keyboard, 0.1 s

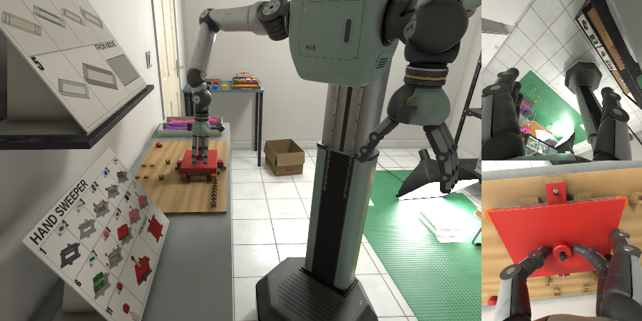R -164 519 1220, -5 100 -6, 4 -6 -100, 37, tips 0 -28 145, 23 81 144, 0 26 146, -23 80 145. L 296 242 515, 0 100 0, -72 0 69, 126, tips 0 76 145, 23 -74 147, 0 -74 147, -23 -74 147. Base. Camera 1400, 0 41 91, 100 0 0

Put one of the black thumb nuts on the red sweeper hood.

R> r1 index 0 5 -4 ring 0 3 -2
